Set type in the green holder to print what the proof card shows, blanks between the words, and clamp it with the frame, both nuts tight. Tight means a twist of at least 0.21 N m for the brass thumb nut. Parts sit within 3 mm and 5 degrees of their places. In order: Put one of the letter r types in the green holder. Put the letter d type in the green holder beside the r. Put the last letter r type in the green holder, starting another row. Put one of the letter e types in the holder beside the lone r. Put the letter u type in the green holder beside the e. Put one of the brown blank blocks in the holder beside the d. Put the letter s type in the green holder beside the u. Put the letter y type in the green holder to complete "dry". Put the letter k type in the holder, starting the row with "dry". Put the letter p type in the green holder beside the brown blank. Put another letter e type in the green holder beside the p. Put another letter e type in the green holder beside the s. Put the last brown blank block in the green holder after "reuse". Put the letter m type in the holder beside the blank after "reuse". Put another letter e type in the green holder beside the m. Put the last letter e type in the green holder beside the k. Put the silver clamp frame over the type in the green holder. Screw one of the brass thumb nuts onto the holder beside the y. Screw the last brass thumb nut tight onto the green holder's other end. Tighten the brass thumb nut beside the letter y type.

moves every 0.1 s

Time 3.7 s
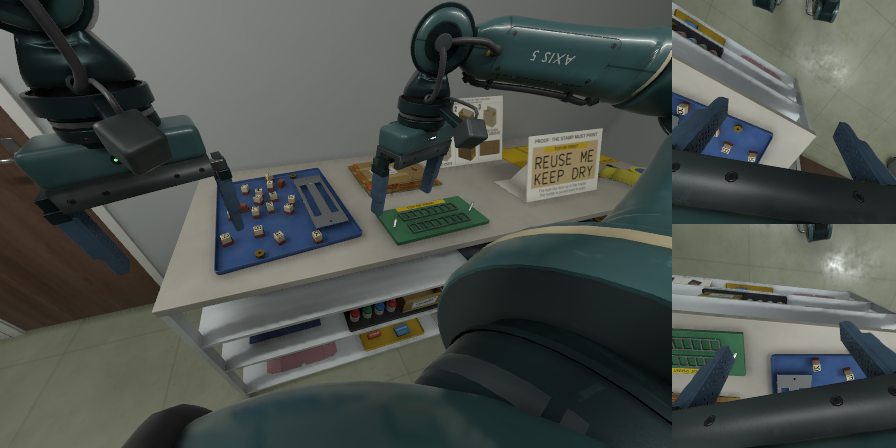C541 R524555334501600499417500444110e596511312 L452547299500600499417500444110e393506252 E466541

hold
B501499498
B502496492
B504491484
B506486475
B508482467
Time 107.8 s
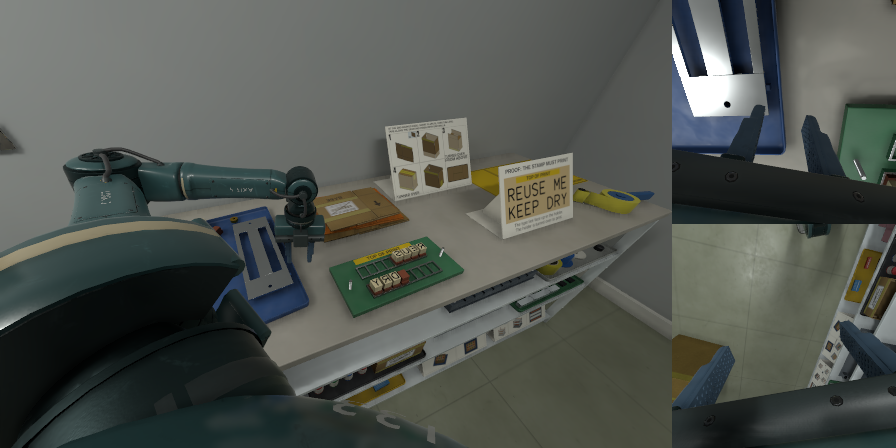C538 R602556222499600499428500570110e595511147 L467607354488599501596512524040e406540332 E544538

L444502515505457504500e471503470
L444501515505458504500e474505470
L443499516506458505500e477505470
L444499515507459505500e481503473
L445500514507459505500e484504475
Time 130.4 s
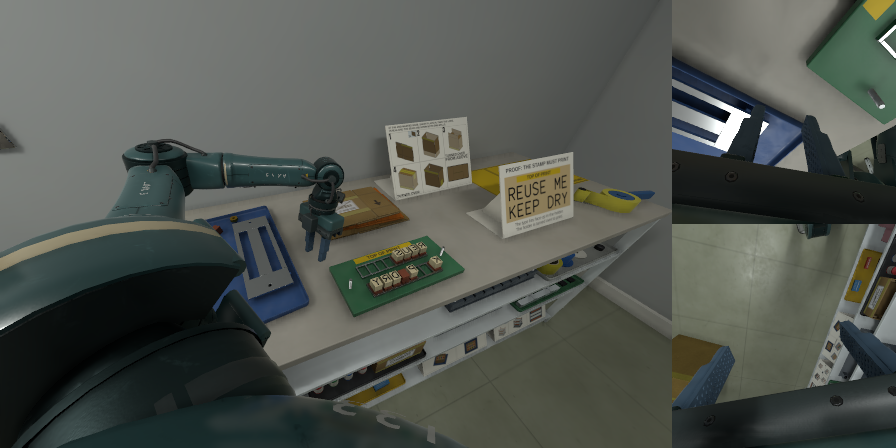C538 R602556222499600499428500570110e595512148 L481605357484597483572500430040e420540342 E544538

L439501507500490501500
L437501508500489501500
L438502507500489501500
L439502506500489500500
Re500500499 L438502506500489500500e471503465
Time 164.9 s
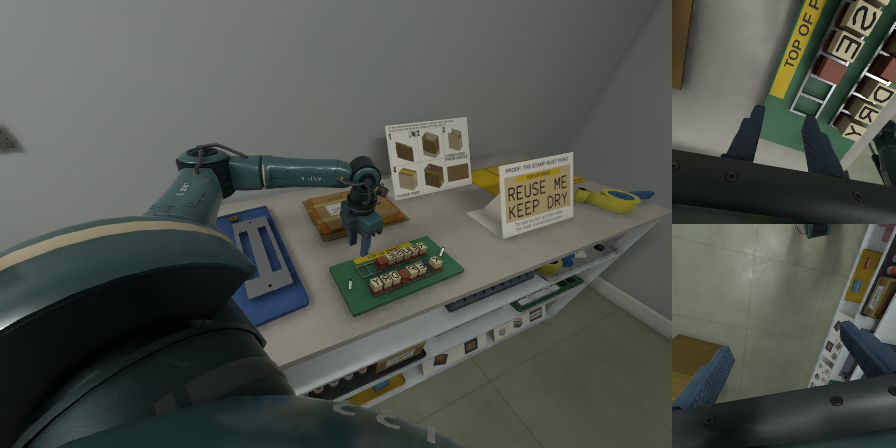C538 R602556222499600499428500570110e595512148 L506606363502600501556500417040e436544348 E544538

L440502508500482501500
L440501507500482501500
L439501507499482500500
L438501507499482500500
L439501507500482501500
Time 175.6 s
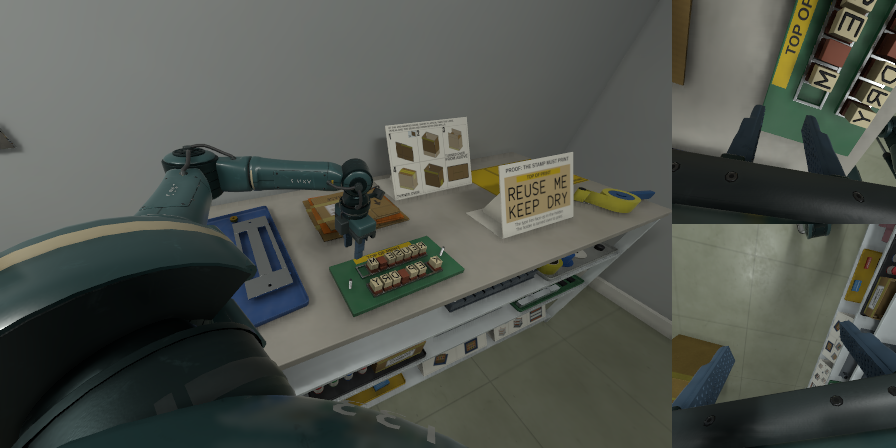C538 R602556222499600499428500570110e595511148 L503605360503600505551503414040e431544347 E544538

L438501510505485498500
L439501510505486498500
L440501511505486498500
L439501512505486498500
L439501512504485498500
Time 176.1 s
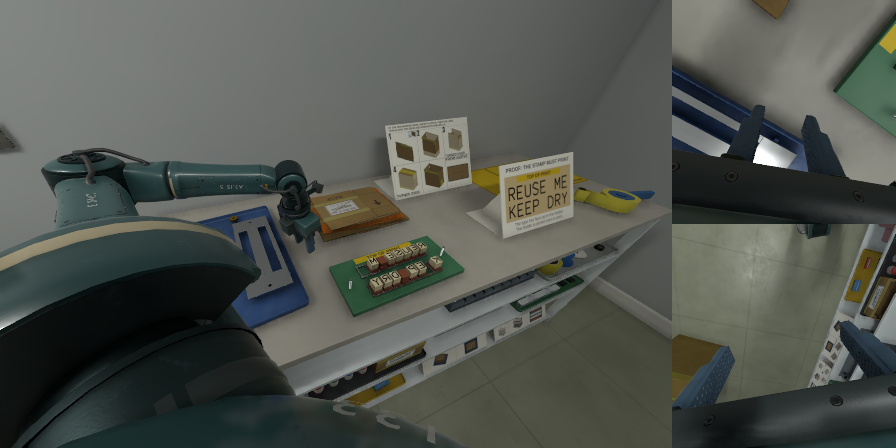C538 R602556222499600499428500570110e595511148 L474606366505599514570507429040e403540329 E544538

L437500511504485498500
L437500511505485498500e469492457
L437500511505486499500
L437500512505486498500
L438500511505486498500
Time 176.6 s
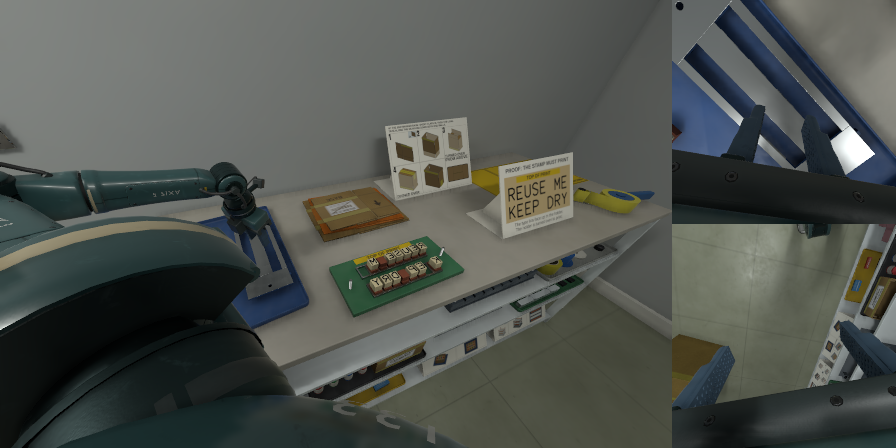C538 R602556222500600499428500570110e595512148 L440606372504597524587509451040e387535307 E544538

L438499512505485498500e486497465
L437500511505485498500e490500470
L437500511505485498500e492500473
L437500510505486498500e494500477
L437499510505486498500e496502483
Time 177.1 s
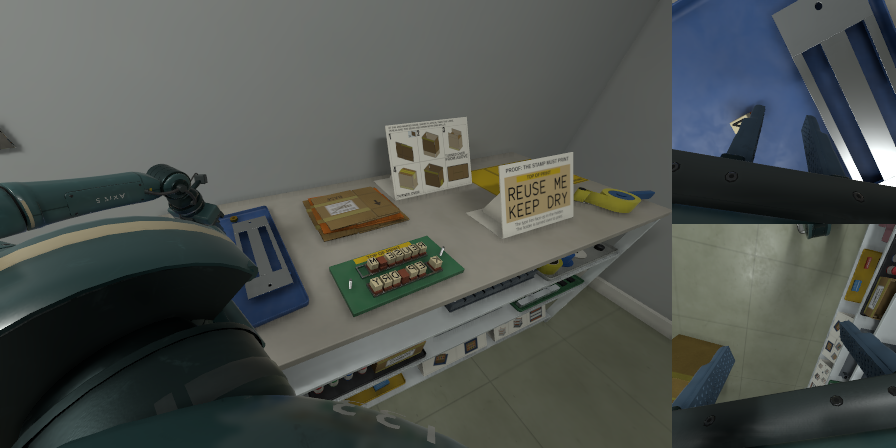C538 R602556222500600499428500570110e595512148 L403605378500594534597507479040e382534291 E544538

L437500510505486498500e497505487
L437500511505485498500e498507492
L438500511505485498500e499508498
L436501510505485499500e499511501
L436501510505486499500
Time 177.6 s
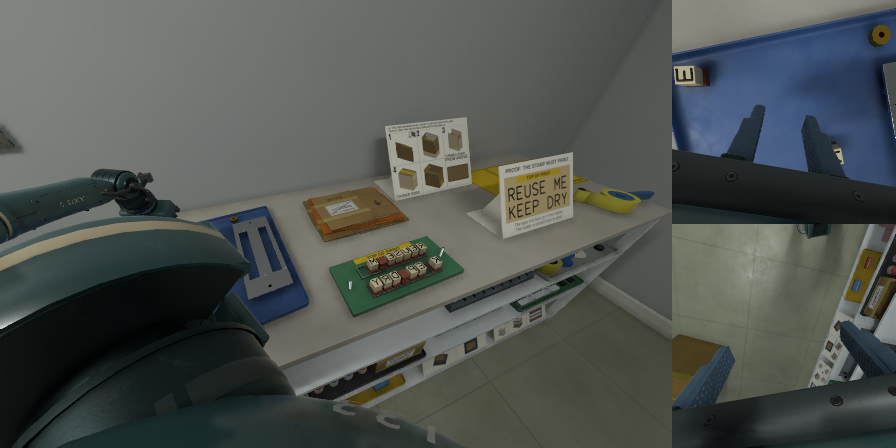C538 R602556222500600499428500570110e595512148 L369606383493591541600504506040e381539288 E544538

L436501510505486498500
L439502509505486498500
L443505509505486499500
L456509507503489499500
L476514505502494500500e505515515
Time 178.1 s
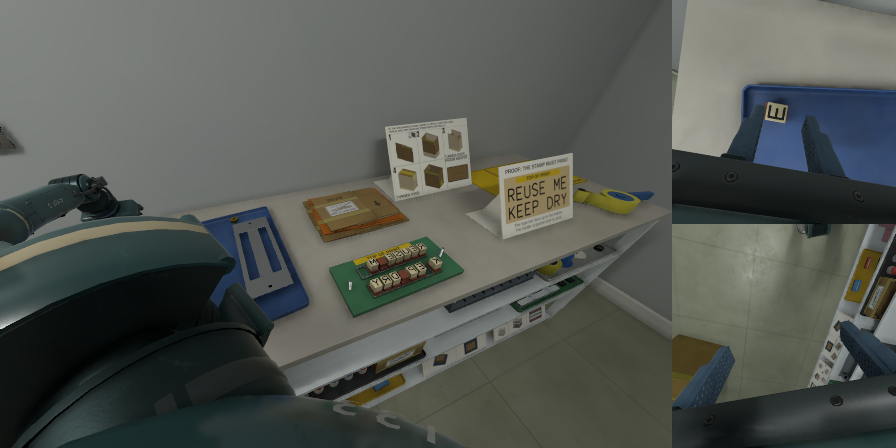C538 R602556222499600499428500570110e595512147 L343609387488588545596499527040e383545296 E544538

L491513503
hold
hold
hold
hold
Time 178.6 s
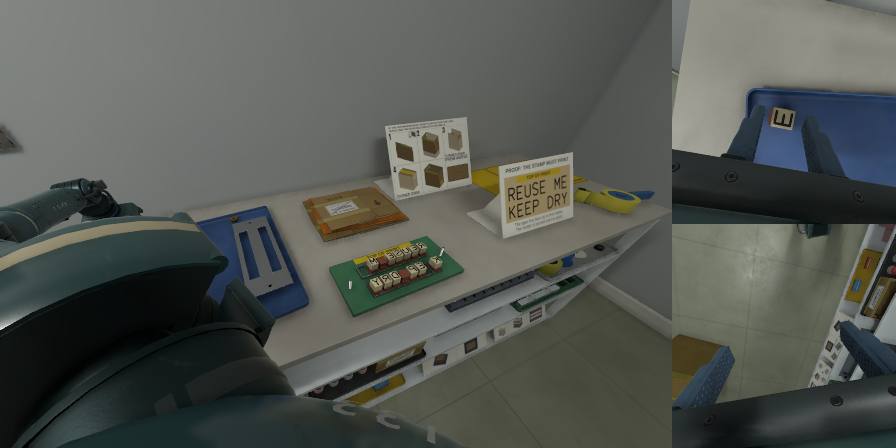C538 R602556222500600499428500570110e595512148 L341612388486588546596500529040e384547298 E544538

L500504501
L500508502
L501511503
L501513502500499500500
L501512501
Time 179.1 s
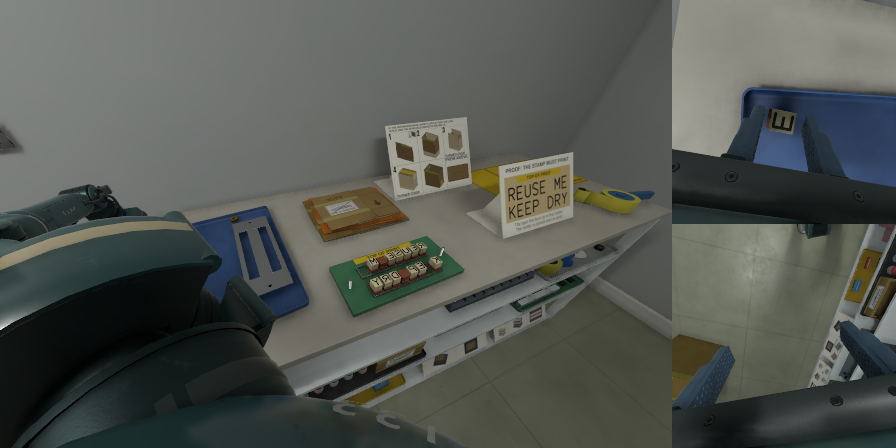C538 R602556222500600499428500570110e595512148 L341617388486588546595500530040e385549300 E544538

L500510500
hold
L500502500
hold
L500500500500500500471
hold
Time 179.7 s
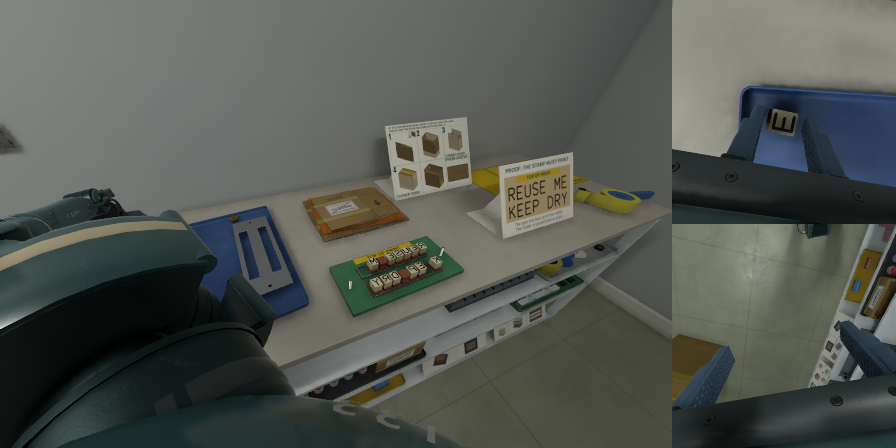C538 R602556222500600499428500570110e595512148 L341619389486588546595500530040e385550301 E544538

hold
hold
hold
hold
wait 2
L500492500
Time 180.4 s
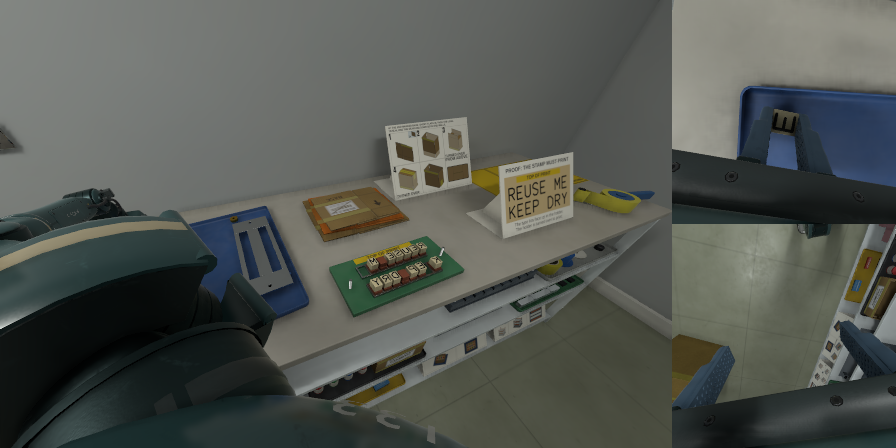C538 R602556222500600499428500570110e595512148 L341619389486588546595500530024e385550301 E544538

L499483501
L499470500
L499461499
L500465499
L500476500
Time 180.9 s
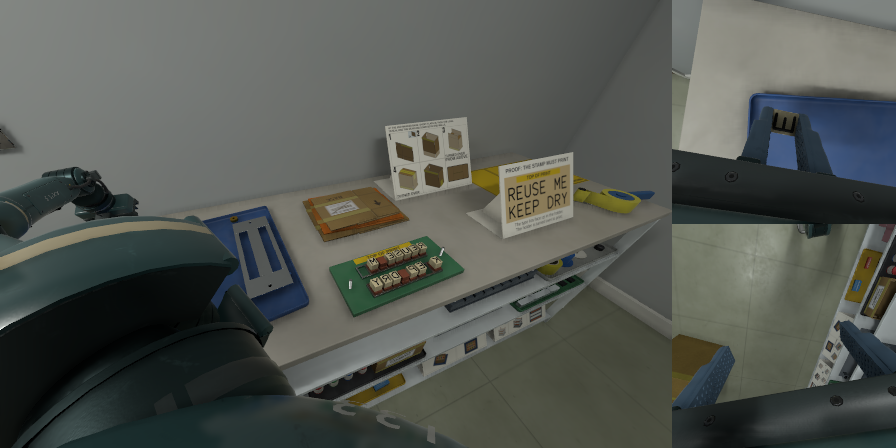C538 R602556222500600499428500570110e595512148 L340604388486588546595500530024e383543298 E544538

L500489501
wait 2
L500500500
hold
B501498503
B502494507
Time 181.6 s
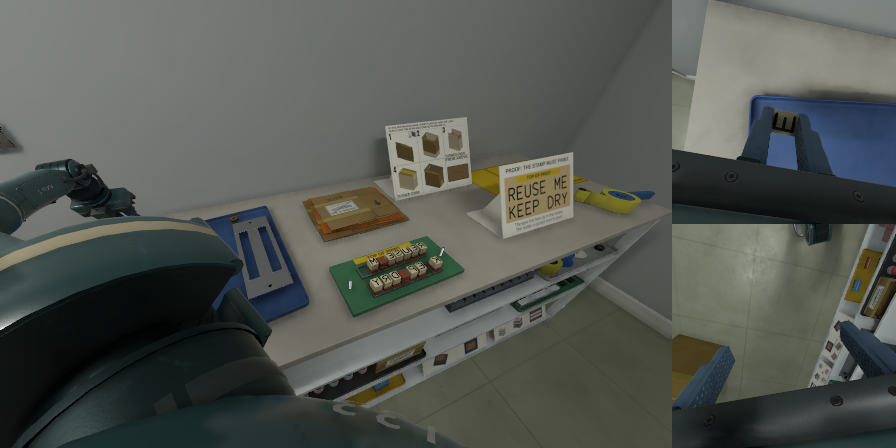C538 R602556222500600499428500570110e595512148 L341601389486588546595500530024e384542298 E544538

B503490512
B503487517
B504483522
B506480527
B507476531
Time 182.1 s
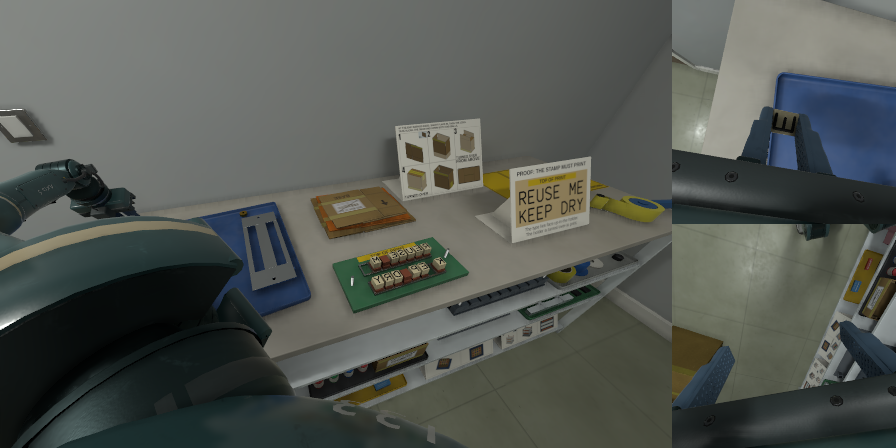C538 R602556222500600499428500570110e595512148 L341601389486588546595500530024e384542298 E544538

L501499500 B508473536
B509470539
B510468542
B511466544
B512464548
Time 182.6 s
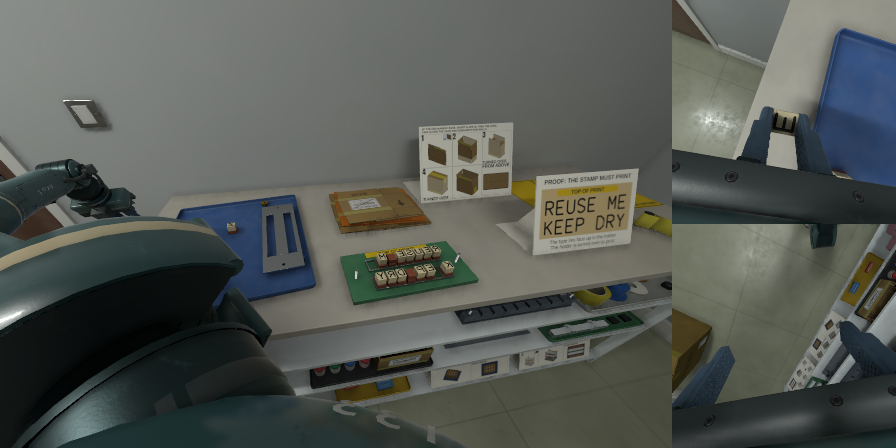C538 R602556222500600499428500570110e595511148 L341601389486588546595500530024e384542298 E544538

B512463549
B512463550
B512462551
B512461552
B512461552
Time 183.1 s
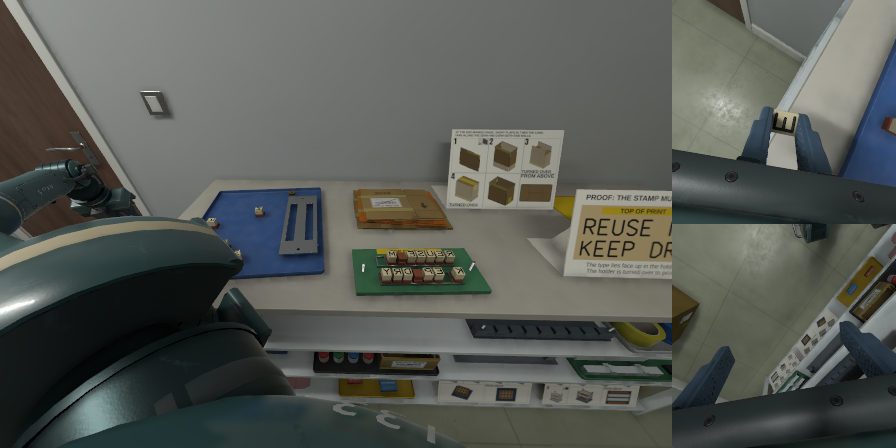C538 R602556222500600499428500570110e595511147 L341601388486588546595500530024e384541298 E544538

B512462551
B512462550
B512464548
B511465546
B510468543
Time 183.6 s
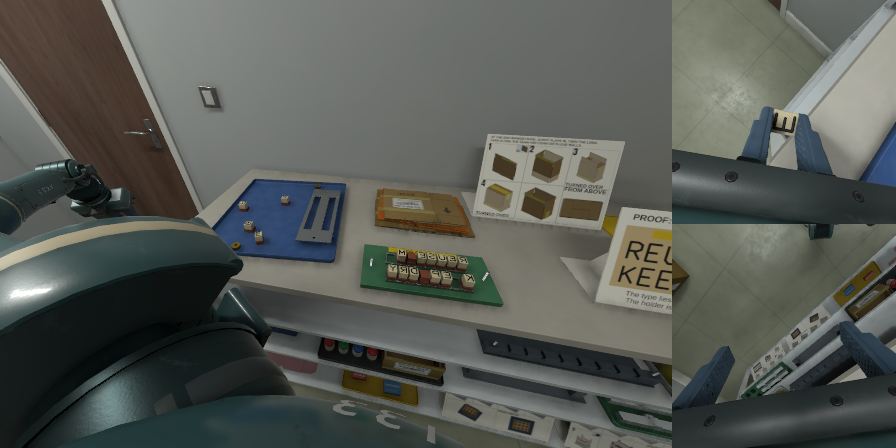C538 R602556222499600499428500570110e595511148 L340600389486588546595500530024e383542298 E544538

B509470540
B508473536
B507476532
B506479528
B505482523
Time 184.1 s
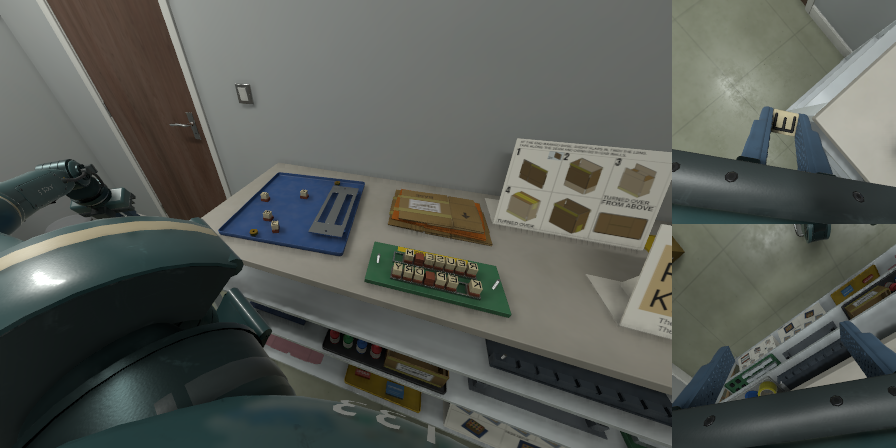C538 R602556222499600499428500570110e597511148 L340600389486588546595500530024e383542296 E544538

B504485519
B503490514
B502494508
B501498503
hold
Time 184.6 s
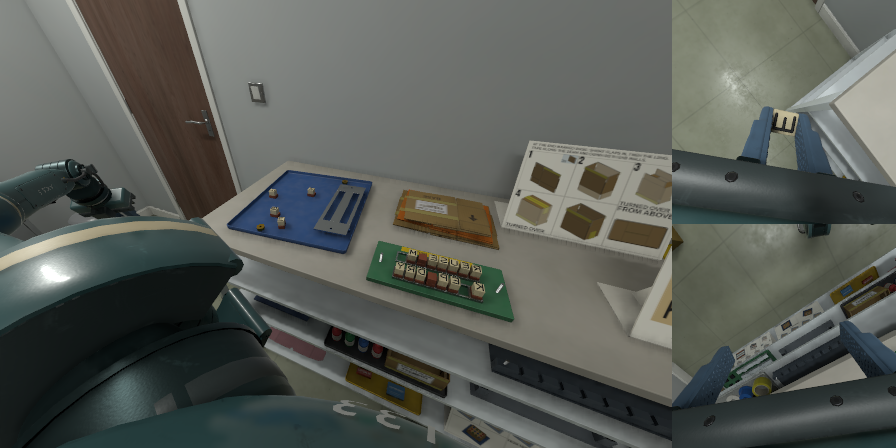C538 R602556222499600499428500570110e595512148 L340601389486588546595500530024e383541298 E544538

hold
hold
hold
L507500500500499500500
L517500499500498499500
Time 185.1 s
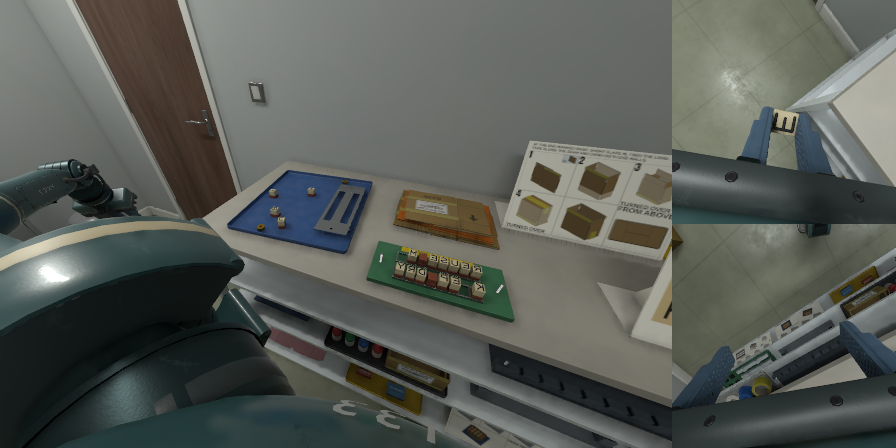C538 R602556222500600499428500570110e595512148 L343601388486588545595500531024e383541297 E544538

L533500497500496499500
L548500495499494498500
L558500494499493498500e497483487
L563501495499492497500e499486490
L561501495500492497500
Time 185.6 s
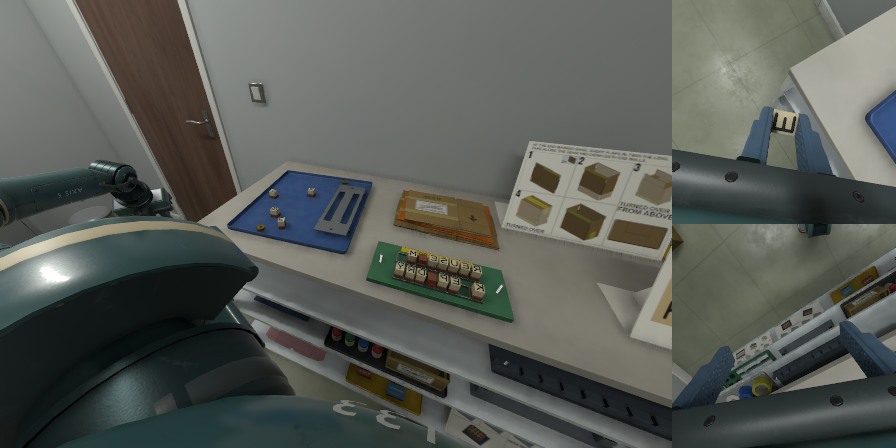C538 R602556222500600499428500570110e595512148 L366601386483589543591498541024e381533290 E544538

L561500495499492497500
L560499495499491498500
L561500495499491498500e503498512
L560500493500492497500e503503513
L560500492500492497500e505503518
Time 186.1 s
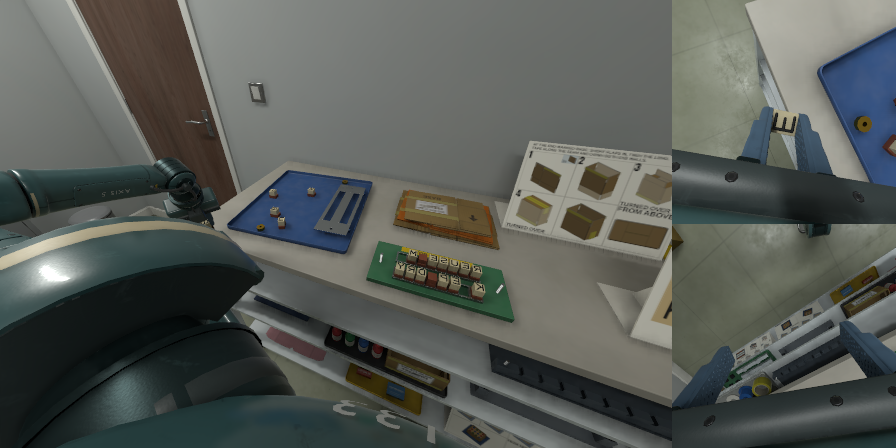C538 R602556222500600499428500570110e595512148 L402601382480590540583494555024e383530295 E544538

L561501492499492497500e507505524
L562502493499492498500
L562500494499492498500
L560498494499491497500
L563498494500491497500
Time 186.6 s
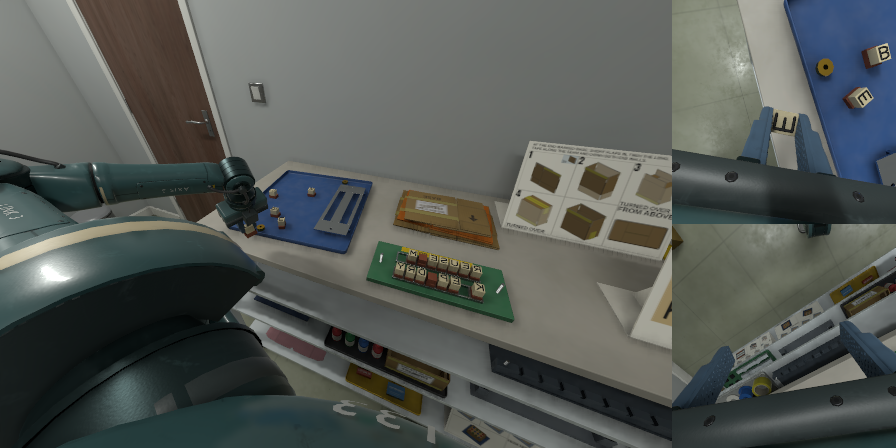C538 R602556222500600499428500570110e595512148 L434601378478591535573491567024e389533311 E544538

L563500494500492498500
L563501495499492498500
L563501495499492497500
L561501495499492498500
L560501495500492498500
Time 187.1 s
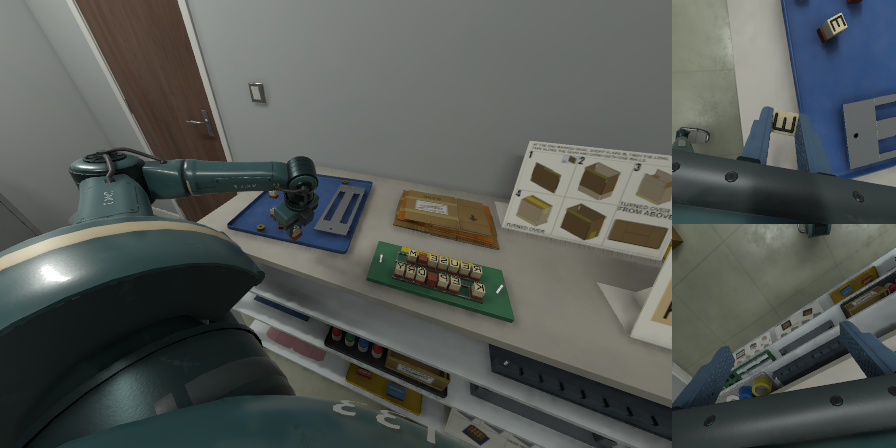C538 R602556222500600499428500570110e595512148 L467601375477592531563490577024e407541333 E544538

L562501494500492497500
L563500493500492497500e553510530
L563500493499492498500e557509526
L563500493500492498500e559507521
L563501492499492497500
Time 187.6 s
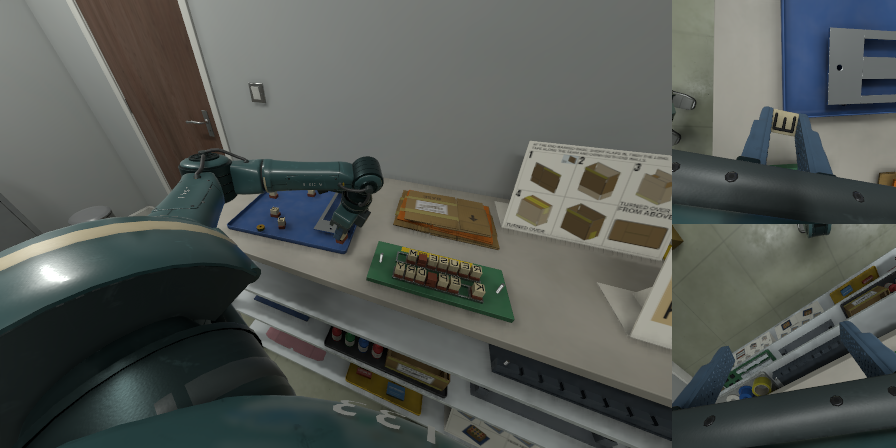C538 R602556222500600499428500570110e595511148 L501601371476593527550488586024e436546348 E544538

L562500492500492498500
L561500492500493498500
L561502492500493497500
L558502494500493497500
L554501495500493498500
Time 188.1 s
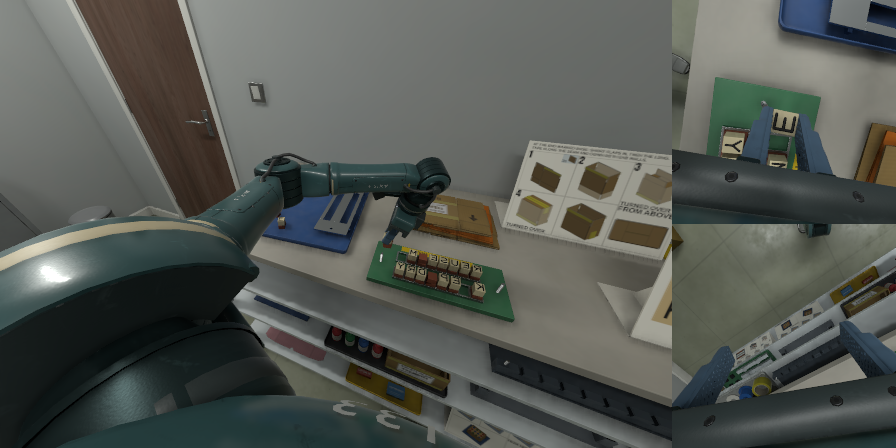C538 R602556222500600499428500570110e595511148 L533602367476594522537487592024e468550350 E544538

L539503497500495498500
L522506499500497498500
L509506500
L502504501
hold
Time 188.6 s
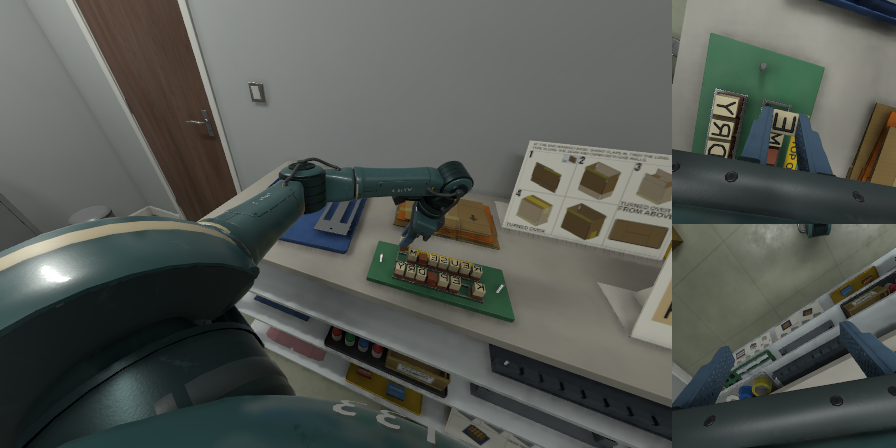C538 R602556222500600499428500570110e595511148 L541604366477595521532487594024e480551347 E544538

hold
L500500500
hold
L500501500
L499507501
L499513501500500501500
L500517501
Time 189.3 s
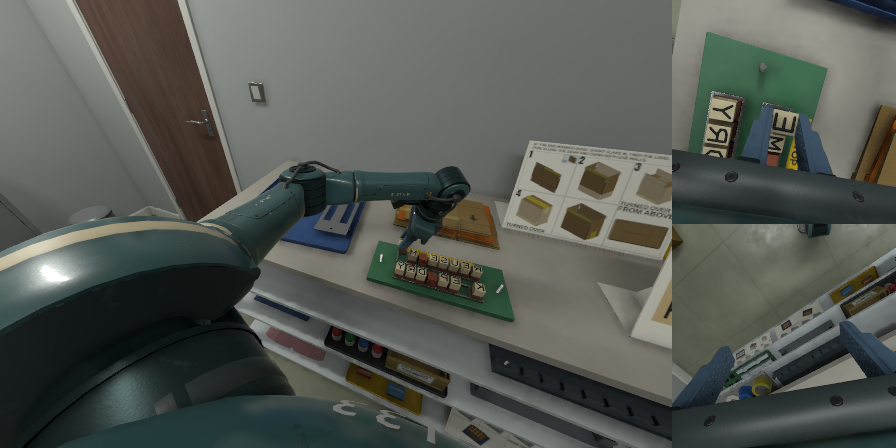C538 R602556222500600499428500570110e595512148 L541608366476595521533487594024e480552347 E544538

L502516500
L502512499
L501508499
L501506500
L501505500
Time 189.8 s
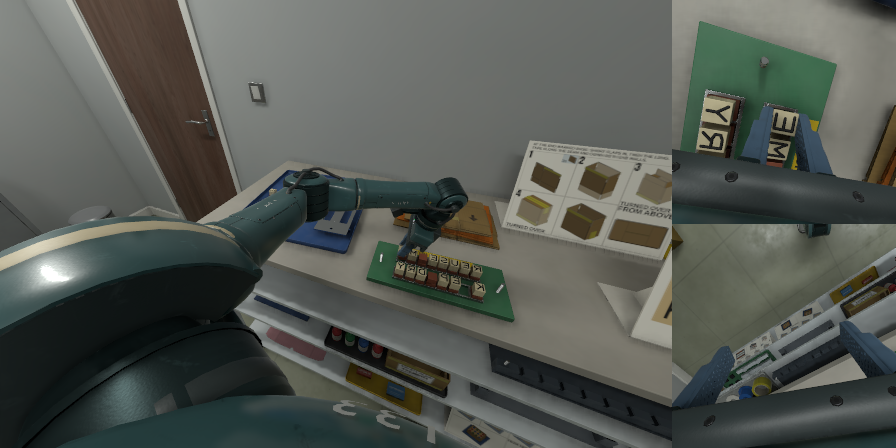C538 R602556222500600499428500570110e595512148 L542613366476595521533487594024e481555346 E544538

L498503499
L495502498500500501500
L497504499498500507500
L502504500497501513500
L503506501496501516500
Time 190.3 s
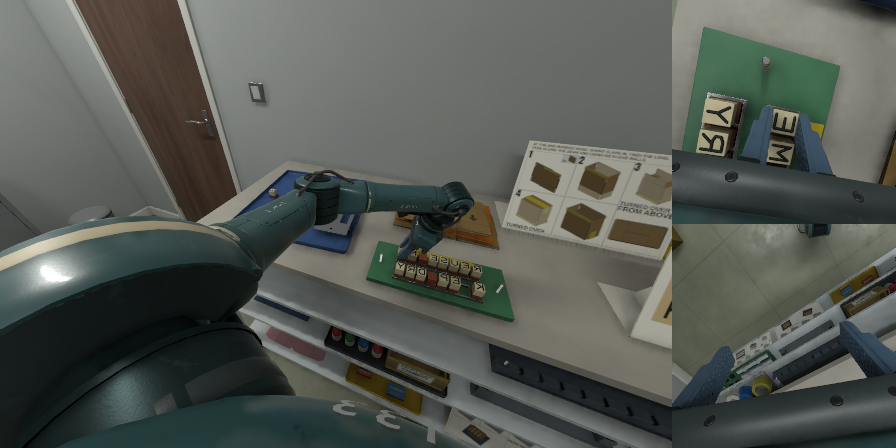C538 R602556222500600499428500570110e595511148 L542614366465592519535494594024e486555344 E544538

L504505502497501514500
L503504502498500508500
L502503501500500502500
hold
hold
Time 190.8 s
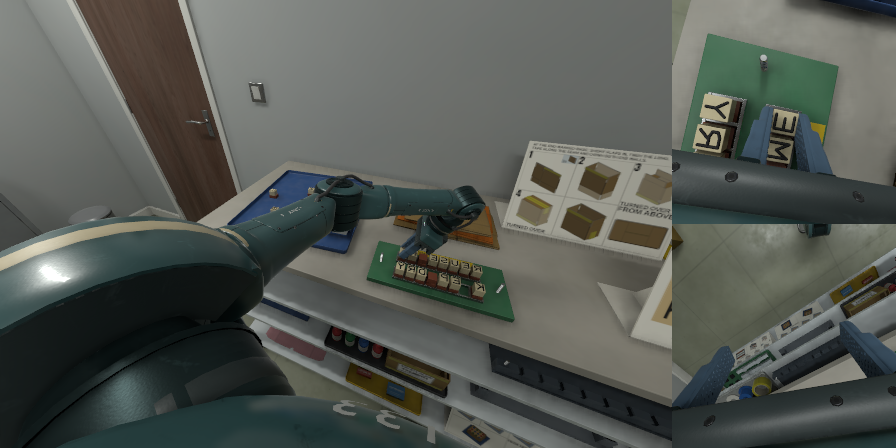C538 R602556222500600499428500570110e595512148 L543615366455588517535500594024e496555339 E544538

L501498501
L501492501
L500483501501500497500
L499478501502500494500
L498481500502500490500
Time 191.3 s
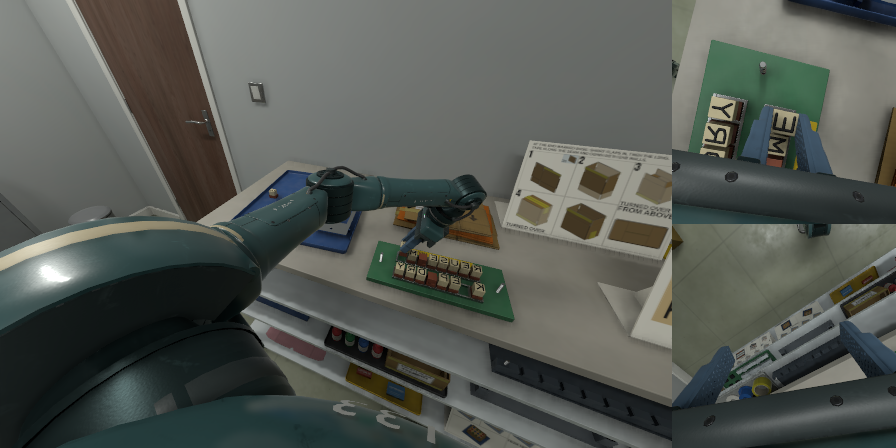C538 R602556222499600499428500570110e595511148 L542609366459589518535497594024e492552342 E544538

L497486500502499488500
L497490500503499488500
L497492500503499490500
L498496500501499494500
hold
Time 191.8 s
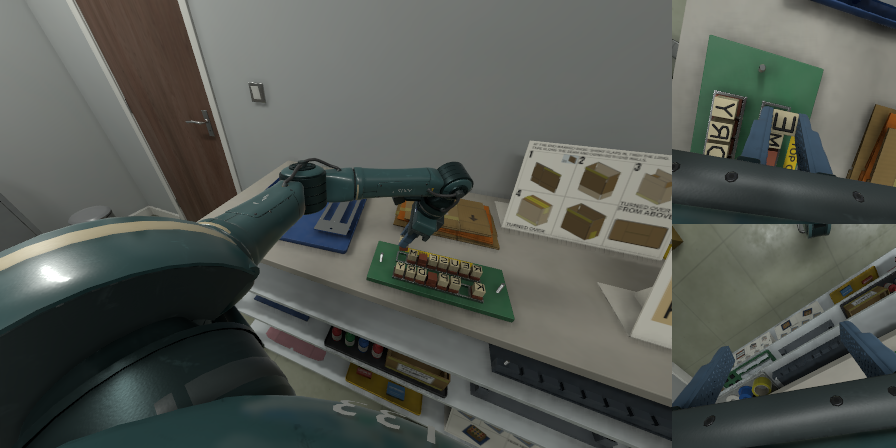C538 R602556222500600499428500570110e595512148 L541604366476595522532487594024e480551347 E544538

hold
hold
L500506500
L500513501
L501516500500501500500
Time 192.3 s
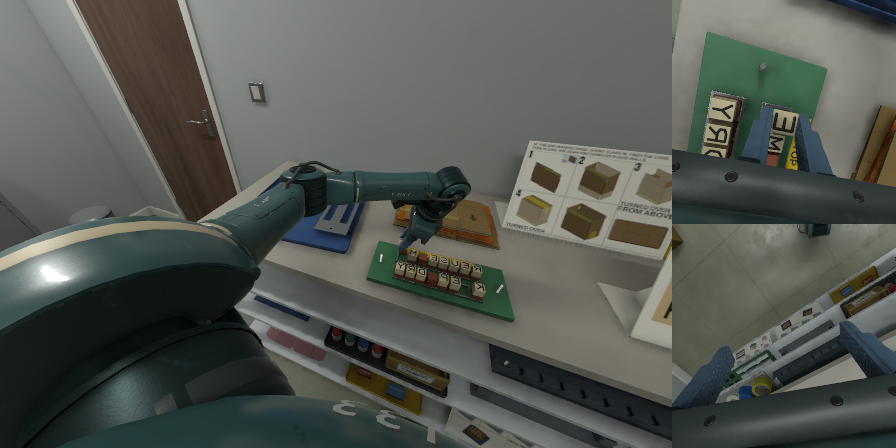C538 R602556222500600499428500570110e595512148 L541608366476595521532487594024e480552347 E544538

L501515500
L501512499
L501509499
L502507499
L501506500
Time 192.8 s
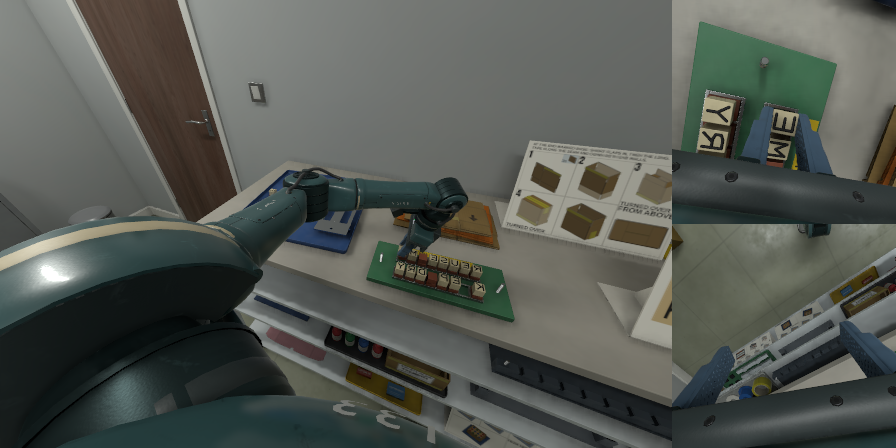C538 R602556222500600499428500570110e595511148 L542613366476595521533487594024e481555346 E544538

L498504499
L495503499500500501500
L497505500498500507500
L500504501497501513500
L502505503497501516500
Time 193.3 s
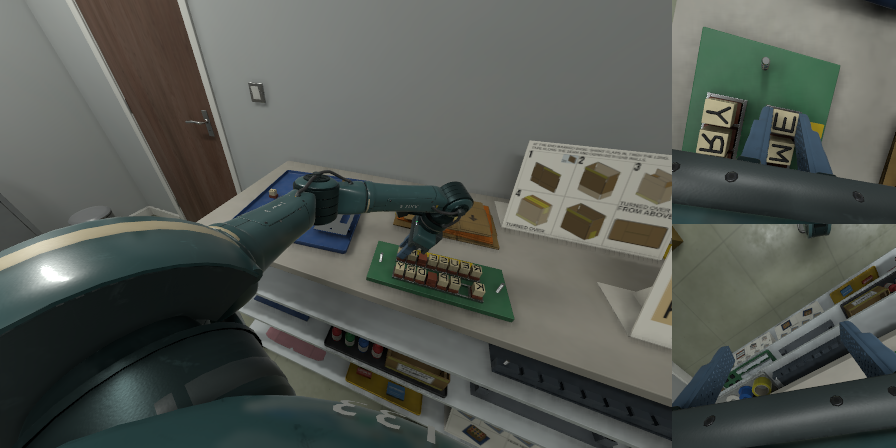C538 R602556222500600499428500570110e595511148 L542614366465592519535494593024e485555344 E544538

L503505503497500514500
L502504503498500508500
hold
hold
L500498502
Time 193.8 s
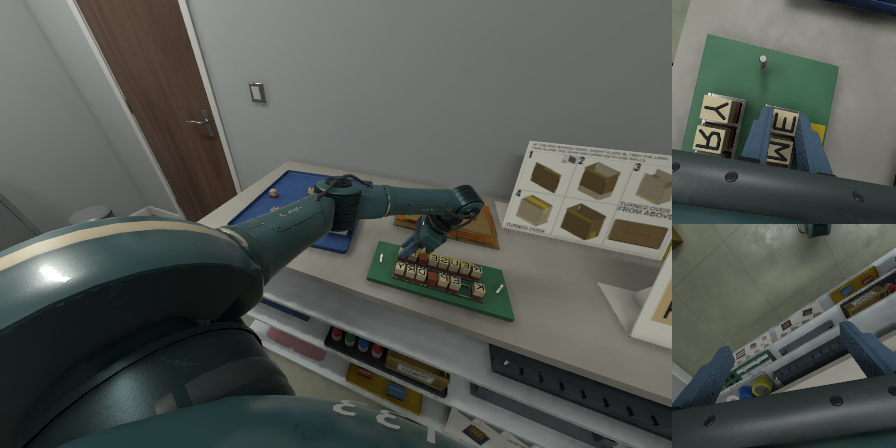C538 R602556222500600499428500570110e595512148 L542615366456588517535500594024e495555340 E544538

L500492502
L500483502499500499500
L500477501497501497500
L499479500493501494500
L497486500489500493500
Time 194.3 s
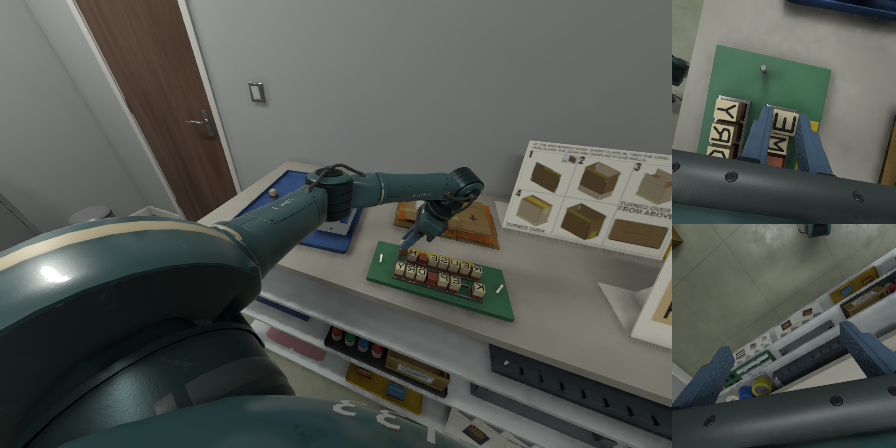C538 R602556222500600499428500570110e595512148 L542606366461592510536505593024e492552342 E544538

L497490501489500493500
L497492501491501494500
L498495500495501496500
hold
hold
hold
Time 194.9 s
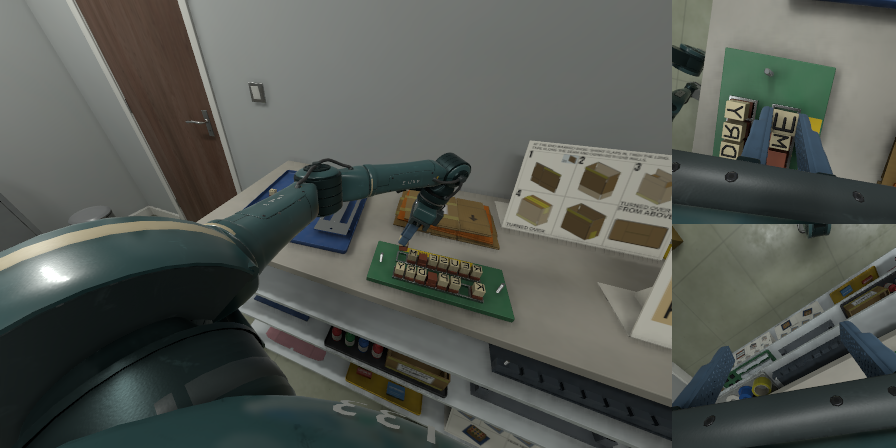C538 R602556222500600499428500570110e595512148 L541603367468595500538512592024e487550344 E544538

L501507500
L503513500500499501500
L503517499
L503516499
L502513499
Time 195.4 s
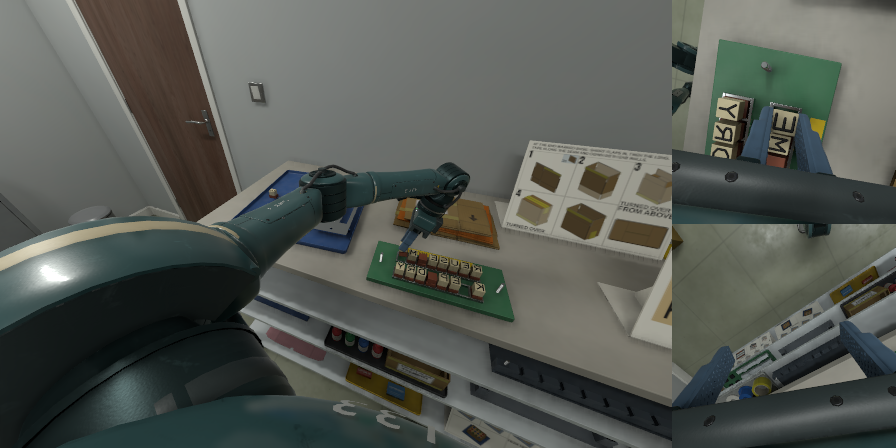C538 R602556222500600499428500570110e595511148 L542610366467594500537513592024e489553343 E544538

L501509500500500499500
L501507500
L500505500
L499503503
L498502505501500501500
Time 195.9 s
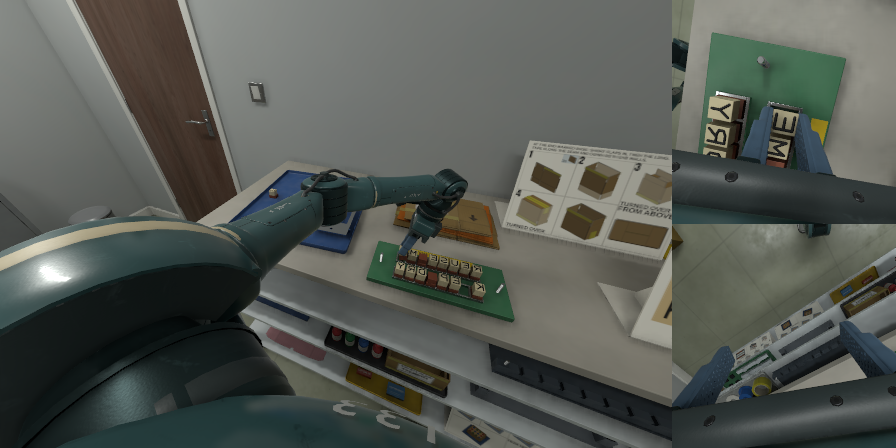C538 R602556222500600499428500570110e595512148 L542613367468595500537513592024e490554343 E544538

L499503503506499504500
L501505501512499508500
L503506500514499509500
L504505499512500508500
L503503500508500504500
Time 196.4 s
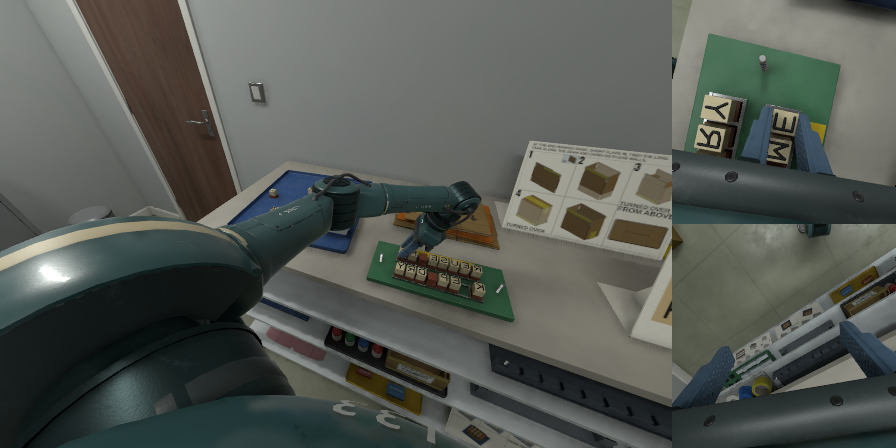C538 R602556222500600499428500570110e595512148 L543614366457590513535503594024e495555340 E544538

hold
hold
L502502501500500499516
hold
hold
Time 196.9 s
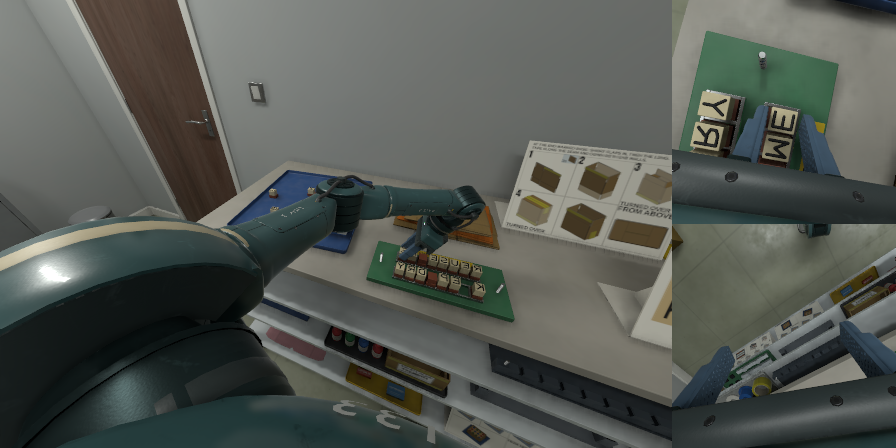C538 R602556222500600499428500570110e595511147 L543615366455588517535500594038e496555339 E544538

hold
hold
hold
L500499500
L500493500
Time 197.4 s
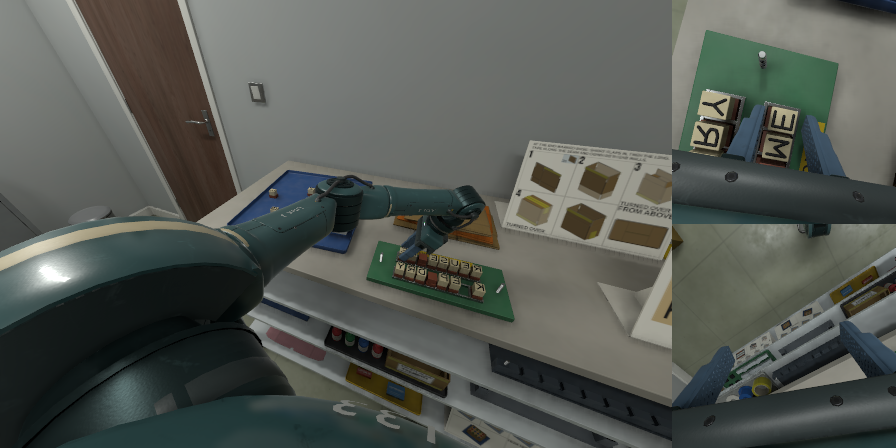C538 R602556222500600499428500570110e595511148 L543615366456588517535500594040e496555339 E544538

L498486501
L490477504500499500500
L480472509500497499500
L465480516500495498500
L453494521499494497500
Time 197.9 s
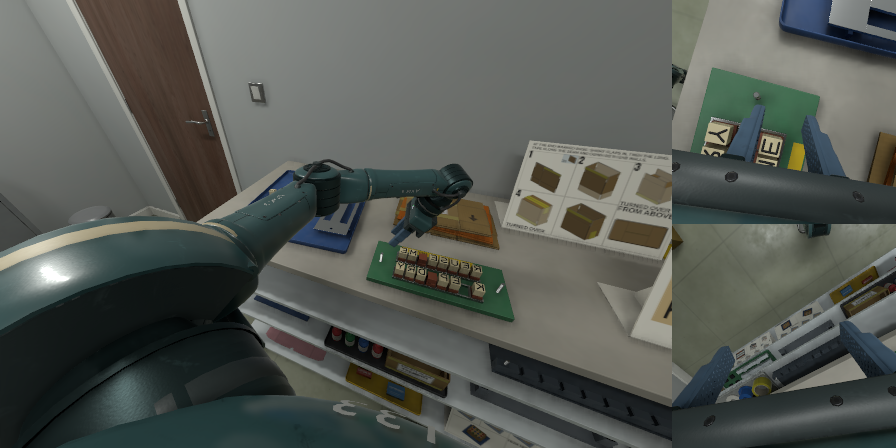C538 R602556222499600499428500570110e595512148 L532605371457589515530499595040e486550345 E544538

L445501523499494496500
L445501522499494496500
L445500523499493497500
L447501523499494497500
L447501523499494497500
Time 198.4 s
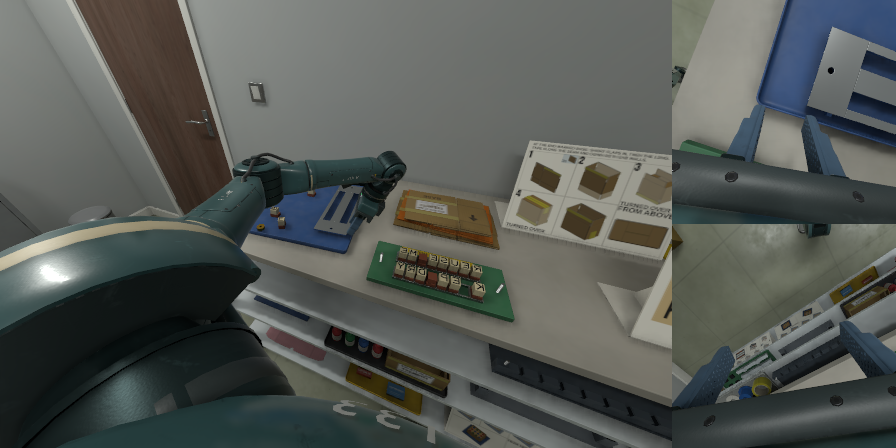C538 R602556222499600499428500570110e595512148 L504605383462592509519499598040e458550351 E544538

L447501522499493496500e456492498
L447501523499493496500
L447501524500494497500
L446501525500494497500
L445501524500494497500
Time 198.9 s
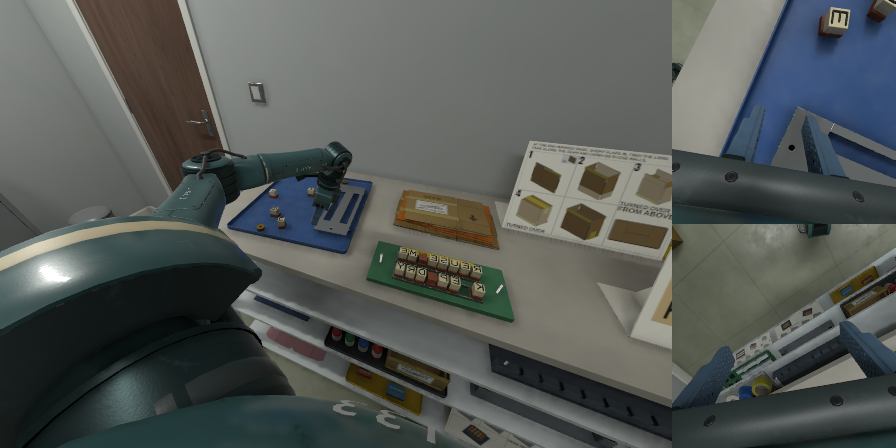C538 R602556222499600499428500570110e595512148 L475606396467594503507499600040e437547348 E544538

L444501523499493496500
L445502523499493496500
L450505522500494497500
L457509519500495498500
L472512512500497498500
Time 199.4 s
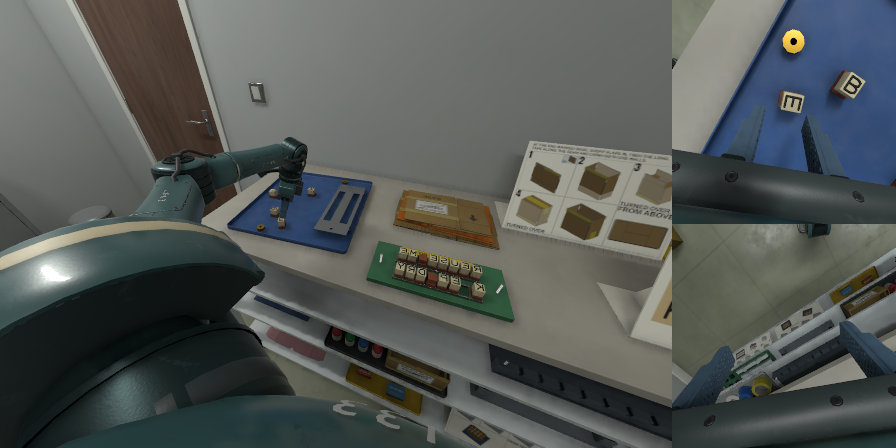C538 R602556222500600499428500570110e595512148 L449609407473596499496500600040e427546345 E544538

L486513506
L496509502
hold
hold
hold
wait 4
